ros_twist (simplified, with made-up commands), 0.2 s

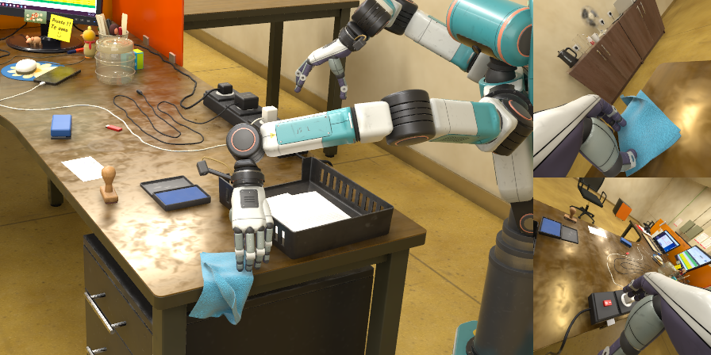R 546 79 171, 0 0 -100, 100 0 0, 93, tips 15 -10 122, 21 103 119, 4 105 123, -13 105 119, -28 101 98. L 562 674 16, -2 0 -100, 38 -92 -1, 41, tips 14 -20 122, 21 -75 123, 4 -76 123, -12 -75 120, -28 -77 107. Camera 167 2120 858, 22 -89 -41, -96 -26 5

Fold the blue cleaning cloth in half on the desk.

right_twist: {linear: {x: 0.000, y: 0.000, z: 0.000}, angular: {x: 0.00, y: 0.00, z: 0.00}}
right_gripper: {position: 0.093}
right_thumb: {thumb_x: 0.000, thumb_y: 0.000, thumb_z: 0.000}
right_index: {index_x: 0.000, index_y: 0.000, index_z: 0.000}
right_middle: {middle_x: 0.000, middle_y: 0.000, middle_z: 0.000}
right_ring: {ring_x: 0.000, ring_y: 0.000, ring_z: 0.000}
right_little: {little_x: 0.000, little_y: 0.000, little_z: 0.000}
left_twist: {linear: {x: 0.000, y: 0.000, z: 0.000}, angular: {x: 0.00, y: 0.00, z: 0.00}}
left_gripper: {position: 0.042}
left_thumb: {thumb_x: 0.000, thumb_y: 0.000, thumb_z: 0.000}
left_index: {index_x: 0.000, index_y: 0.000, index_z: 0.000}
left_middle: {middle_x: 0.000, middle_y: 0.000, middle_z: 0.000}
left_ring: {ring_x: 0.000, ring_y: 0.000, ring_z: 0.000}
left_little: {little_x: 0.000, little_y: 0.000, little_z: 0.000}
